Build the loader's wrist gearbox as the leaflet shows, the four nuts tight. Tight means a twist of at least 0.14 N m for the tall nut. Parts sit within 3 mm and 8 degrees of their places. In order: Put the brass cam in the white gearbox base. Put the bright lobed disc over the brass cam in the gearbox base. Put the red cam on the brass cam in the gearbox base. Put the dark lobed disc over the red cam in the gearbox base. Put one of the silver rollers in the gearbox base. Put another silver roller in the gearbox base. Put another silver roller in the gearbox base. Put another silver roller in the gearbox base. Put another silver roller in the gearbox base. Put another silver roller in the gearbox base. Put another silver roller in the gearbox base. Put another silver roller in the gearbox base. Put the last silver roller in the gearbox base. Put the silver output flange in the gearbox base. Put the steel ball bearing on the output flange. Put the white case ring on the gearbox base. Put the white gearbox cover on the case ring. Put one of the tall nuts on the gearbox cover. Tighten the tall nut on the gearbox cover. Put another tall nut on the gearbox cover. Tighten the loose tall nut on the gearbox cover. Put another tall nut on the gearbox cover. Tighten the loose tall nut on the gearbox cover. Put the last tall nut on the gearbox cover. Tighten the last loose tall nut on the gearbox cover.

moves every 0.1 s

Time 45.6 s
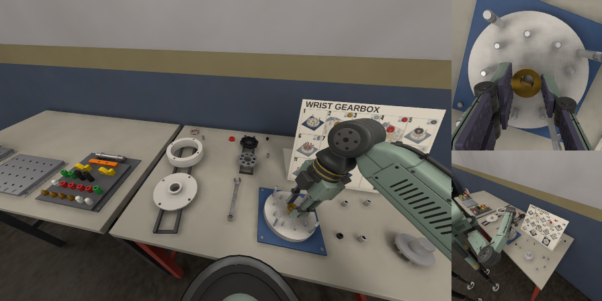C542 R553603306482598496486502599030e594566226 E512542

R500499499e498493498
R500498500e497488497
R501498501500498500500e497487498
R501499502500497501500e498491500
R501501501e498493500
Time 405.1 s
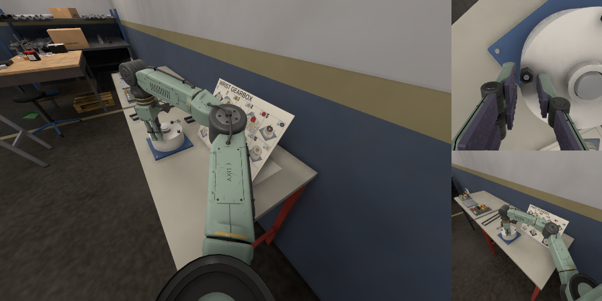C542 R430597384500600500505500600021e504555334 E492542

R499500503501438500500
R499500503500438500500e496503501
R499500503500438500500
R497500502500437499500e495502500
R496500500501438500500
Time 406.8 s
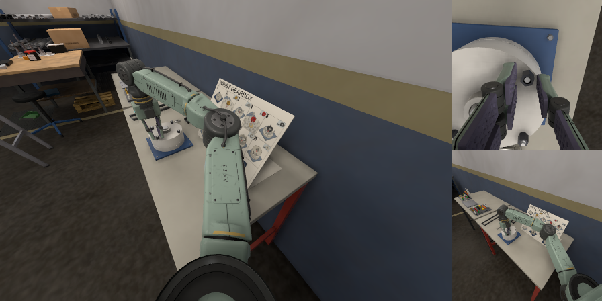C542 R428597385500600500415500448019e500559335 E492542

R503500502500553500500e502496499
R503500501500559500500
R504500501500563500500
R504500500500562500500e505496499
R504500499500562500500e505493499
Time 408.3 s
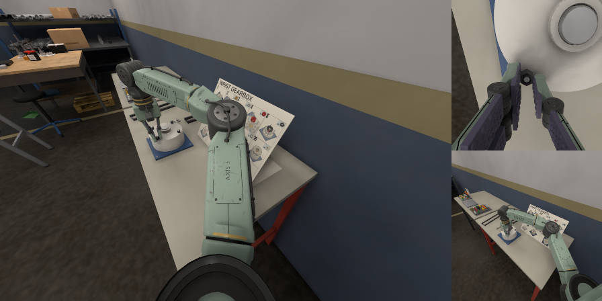C542 R429597382500600500588500548012e503552333 E492542

R498500501500562500500e498492497
R498500501500564500500
R498500502500563500500e497491497
R498500502500563500500
R499500503501563500500e497491497
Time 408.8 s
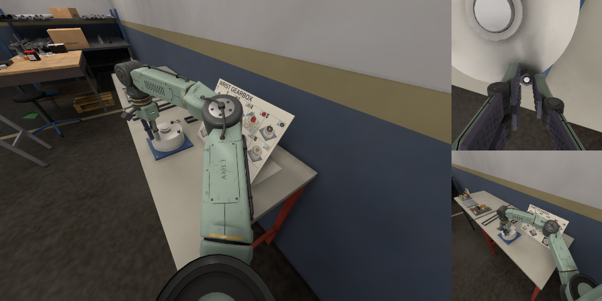C542 R428597382500600500582500442012e502549332 E492542

R500500503501563500500
R500499503500562500500e497491496
R501499504500562500500
R501499504500559500500e496490496
R502499503500538499500e498493497
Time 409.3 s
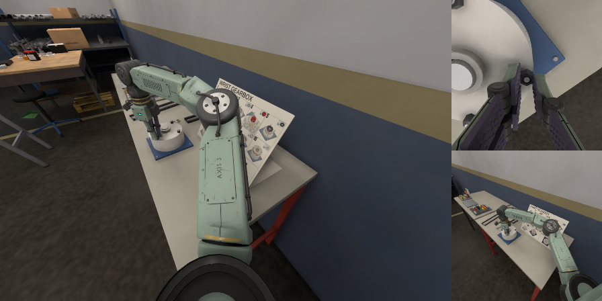C542 R427597384499600500479500402012e500545331 E492542

R502499501501516499500
hold
hold
R501499499500481499515
R501499498500461499509
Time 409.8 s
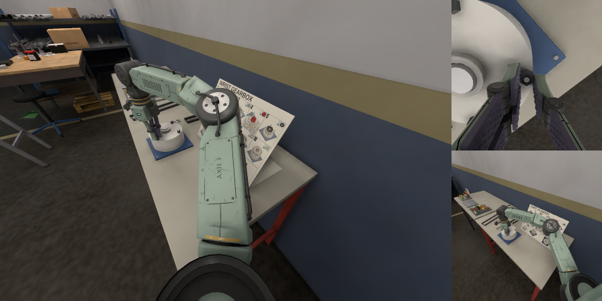C542 R427597383500600501488501401015e500544330 E492542

R502499498500446500500e504506502
R502501497499440500500
R502500497499439499500e503507502
R501500497500437499500
R502500499500437500500e503506502
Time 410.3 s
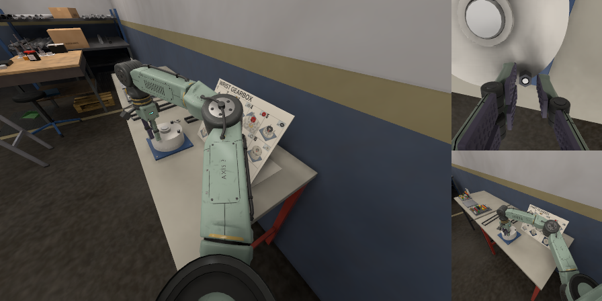C542 R428597382500600500581500442021e502548332 E492542

R503501499499437500500
R503500499499437500500e503506502
R502500499500438500500
R502500500500438500500e502506502
R503502501500437499500
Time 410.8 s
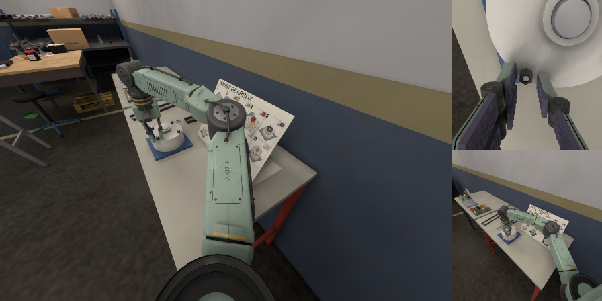C542 R429597382500600500588500548021e503552333 E492542

R503501502500438499500e501505501
R502500502500436500500
R501499503500437500500e499506502
R501500503499438500500
R500501503500437500500e499503501
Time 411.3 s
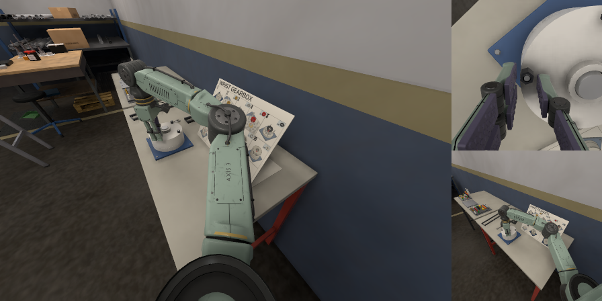C542 R430597383500600500495500600021e503555334 E492542

R499501502500436500500
R499501501500438499500
R498501502500438499500e496504501
R497500502500438500500
R497499502500436500500e497501500
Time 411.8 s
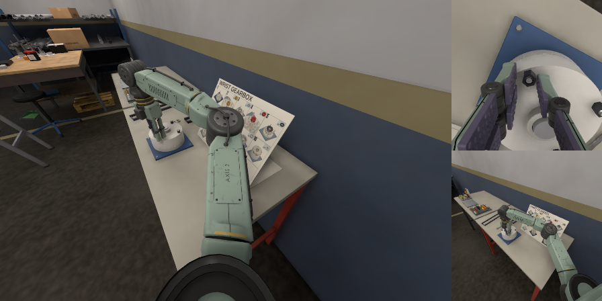C542 R429597384501600500408500539021e502557335 E492542

R497499501500437500500
R497500501500438500500e496502501
R497501499500438500500
R497500499500441500500e497502501
R498500499500461500500
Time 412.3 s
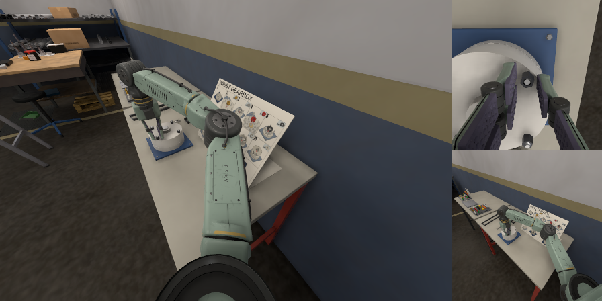C542 R428597384500600501421500439021e500559335 E492542

R499500500500484500500
hold
hold
R501499501500519500479
R502499502500538500500e501497499
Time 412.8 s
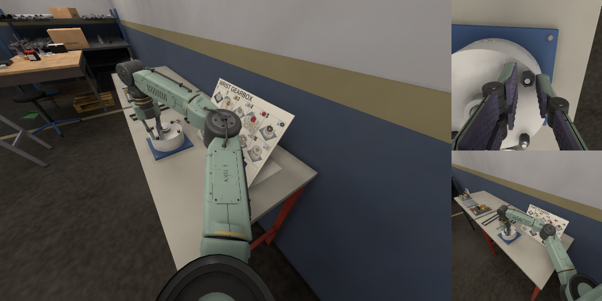C542 R428597384500600501415500448017e500559335 E492542

R503500501500552500500
R504500502500560500500e503496499
R504500501500562500500e503495499
R504500500500564500500e504496499
R504500499500562500500e505497499
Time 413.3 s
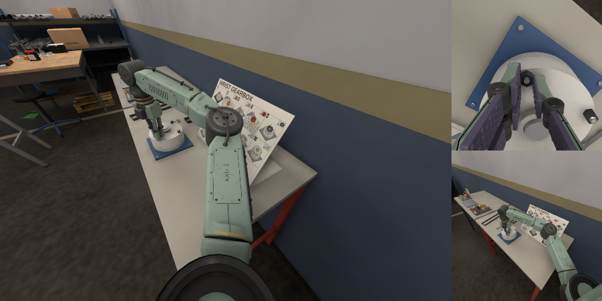C542 R429597384500600500413500549012e501557335 E492542

R504500499500563500500e504496499
R504500498500563500500e504495499
R503500498500563500500e504495499
R503499497499563500500
R502499497499564500500e503494498
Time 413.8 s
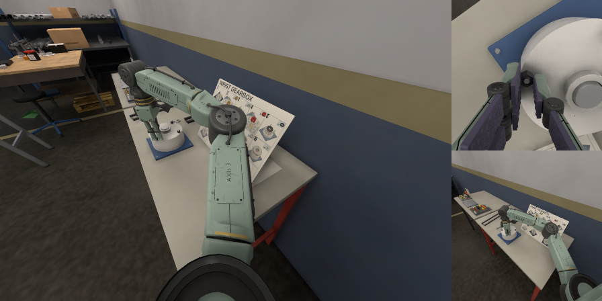C542 R430597383499600500506500600012e504556334 E492542

R502499497499562500500
R501499497500563499500e499492498
R500500497499564499500
R499500498499563500500e498492498
R499500499500562500500
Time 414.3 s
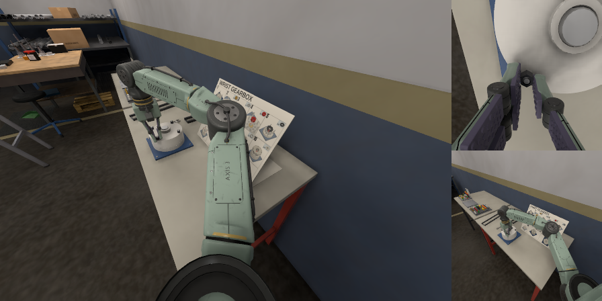C542 R429597382500600500588500548012e503552333 E492542

R498501499500562500500e498492498
R498501500500563500500
R498501500500563500500e496493498
R498501501500563500500
R498501502500562500500e496492497
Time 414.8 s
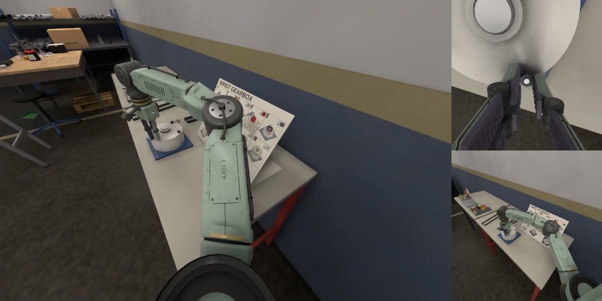C542 R428597382500600501575500434012e502549332 E492542

R499501502500562500500
R500502503500563500500e497492497
R500502503500564501500
R500502503500559500500e498492496
R501502502500539500500
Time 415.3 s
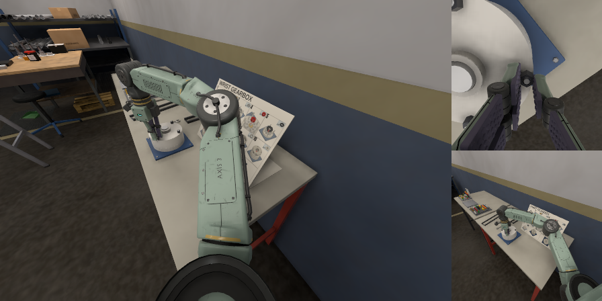C542 R427598384500600500479500402012e500545331 E492542

hold
R501502501500503500500
hold
hold
R500502500500481500514
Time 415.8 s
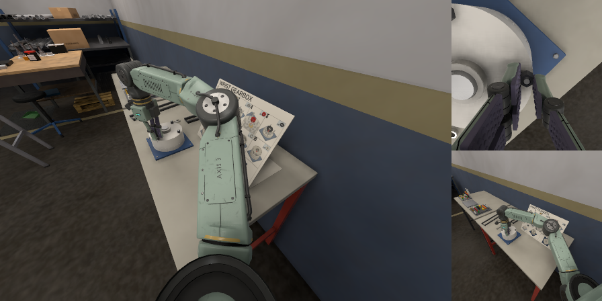C542 R427598384500600500474500403012e500545331 E492542

R500502499500461500508
R501502498500446500500e503506502
R501500497501440500500
R501499497501438500500
R501499497500437500500e503507503
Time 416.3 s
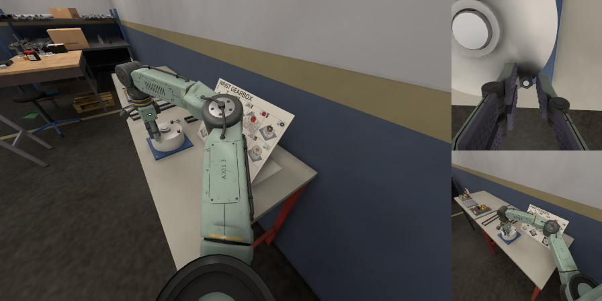C542 R428598383500600501567501426020e502548332 E492542

R501500498500438499500
R502500498500437499500e502505502
R503500499499437500500
R503500500500437500500e504506502
R503500501500437500500
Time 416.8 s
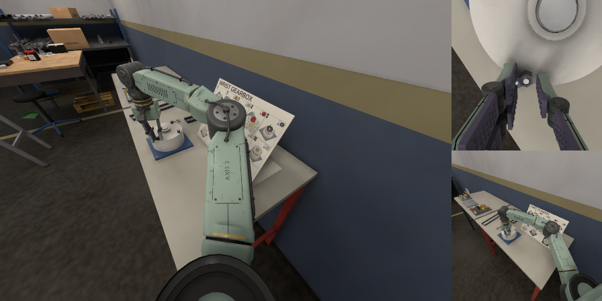C542 R429598382500600500596500528020e503552333 E492542

R503500501500437499500e501504501
R502500502500438499500
R501500502500437500500
R501500503500438500500e499506502
R501500503500438500500
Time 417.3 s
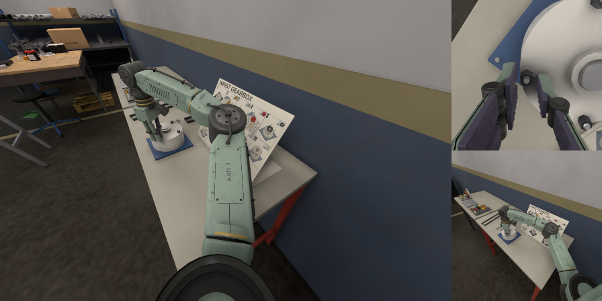C542 R430598383500600500517500598020e504555334 E492542

R500499503500438500500e497503501
R499500504500437500500
R499500504500438499500e496503500
R498501503500437499500e496503500
R497500501500437500500
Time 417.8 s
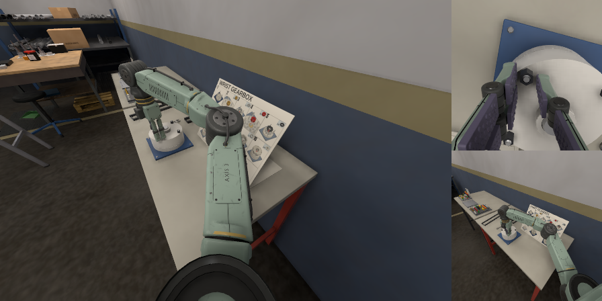C542 R429598385501600500419501559020e501557335 E492542

R497500500500437500500e497504501
R498499501500437500500
R498499501500438500500e498501500
R498500500500438500500
R498500499500441500500
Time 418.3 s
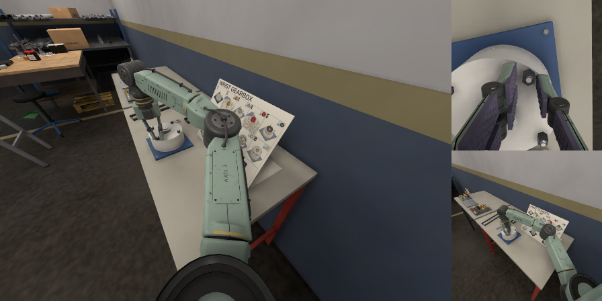C542 R428598385500600500411500454020e500559335 E492542

R498501499500462500500e499501500
R499501500500484500500
hold
hold
R501500500500519500479
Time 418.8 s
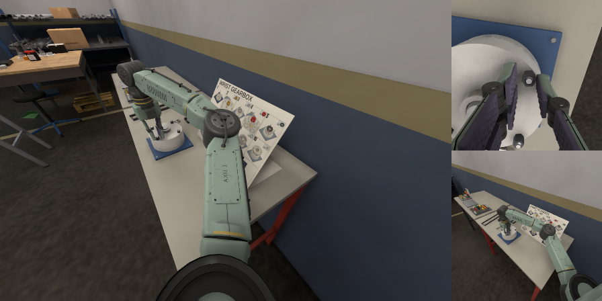C542 R428598385500600500425500434020e500559335 E492542

R501500500500539500500
R502500501500553500500e502497499
R503499501500559500500
R504499501500561500500e504495499
R504499500500563500500e504495499
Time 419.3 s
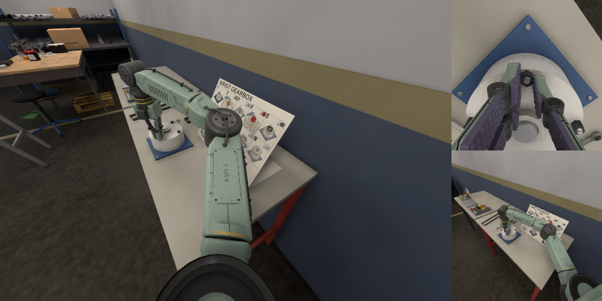C542 R429598385500600499404500528012e501558335 E492542

R504499499501564500500e505495499
R504499499500562500500e505496499
R503500498500563500500e504495499
R503500497500563499500
R502500497500562499500e502495499
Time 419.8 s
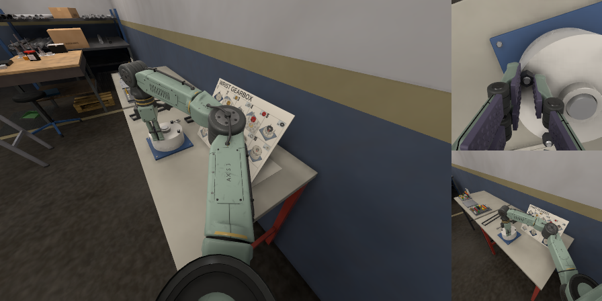C542 R430598384500600500484500599012e503556334 E492542

R501500497500563500500
R501500497500562500500e503494498
R500500497499562500500
R499500498499562500500e499493498
R499500498499564500500
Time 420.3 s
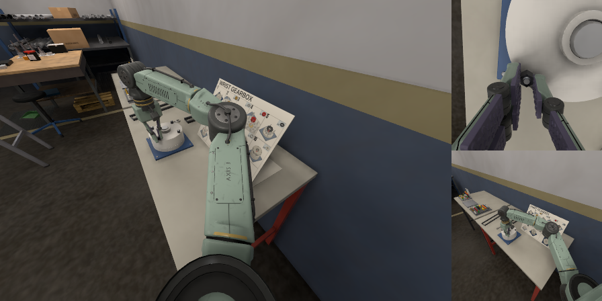C542 R429598382500600500582500558012e504554334 E492542

R498500499500563500500e499492497
R498500499500562500500
R498500500500563500500e497493498
R498500501500563500500e497491497
R498500501500564500500
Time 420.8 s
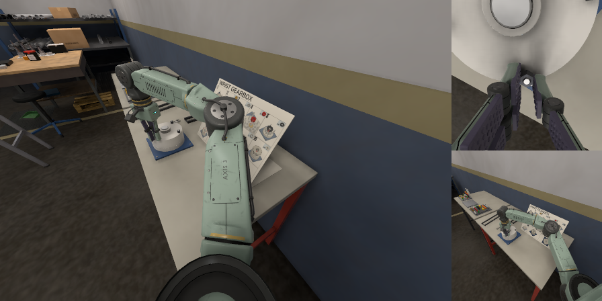C542 R428598382500600500588500452012e502550333 E492542

R498500502500563500500e496492497
R499500503500562500500
R500500503500563500500e497492497
R500500503500564500500
R501500503500559500500e497491497
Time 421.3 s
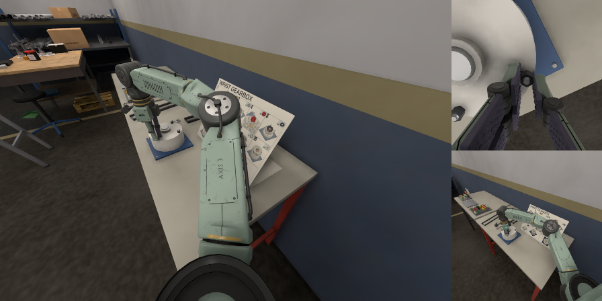C542 R427598383500600500495500400012e500546331 E492542

R501500502500538500500
hold
R501500500500503499500
hold
hold
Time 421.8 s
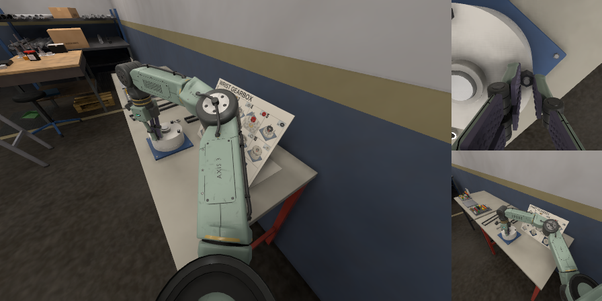C542 R427598384500600500472500404012e500545331 E492542

R501500499500481500514
R501500498500461500509
R501500497500446500500e504506502
R501500497500441500500
R501500497500438500500e504506502
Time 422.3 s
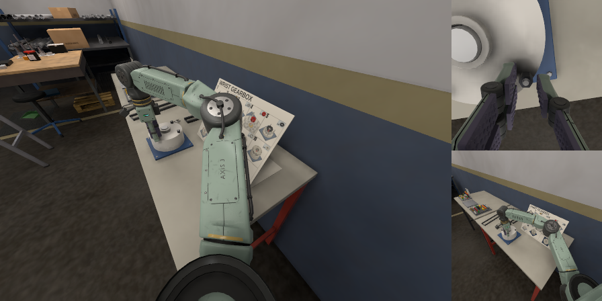C542 R428598383500600500548500412021e501547332 E492542

R502501498500437500500
R502500499500438500500e502507503
R503500500500438499500
R503500500500437499500e501505502
R503500500499436500500
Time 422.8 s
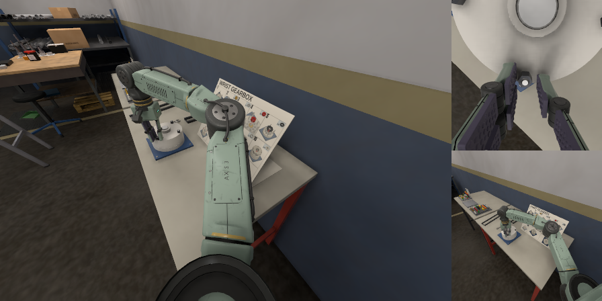C542 R429598382500600500600500504021e503551333 E492542

R503500500499437500500e502506502
R503500501500437500500
R502500502500437500500e500505501
R501501503500438500500
R501501503500438500500e499503501
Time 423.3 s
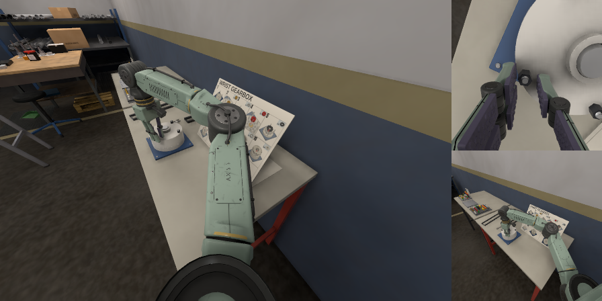C542 R430598383500600500548500588021e503555334 E492542

R500500503500438500500
R500500503500437500500
R498501502500437500500e497505501
R498501502500437500500
R497499502501437500500e496502501
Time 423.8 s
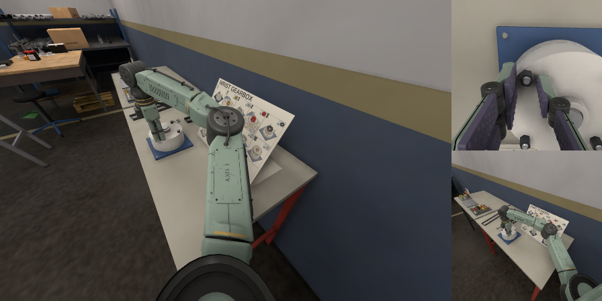C542 R429598384500600500434500575021e502557335 E492542

R497500502500437500500
R497500501500438500500e496502501
R498500501500437500500
R498500500500436500500e499502500
R498500499500438500500
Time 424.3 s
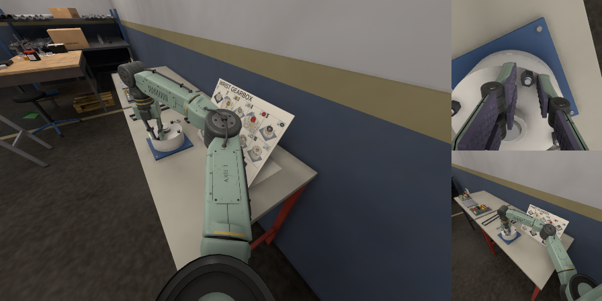C542 R428598385500600500404500474021e500559335 E492542

R497500499500442500500
R498500499500462500500e499501500
R499500500500485500500
hold
R500500500
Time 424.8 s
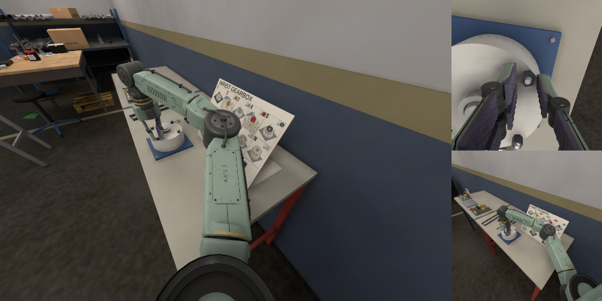C542 R427598384500600500425500434021e500560335 E492542

R500500500500503500479
R501500500500518500500
R503500501500535500500
R503501501500547500500e503497499
R504500502500556500500
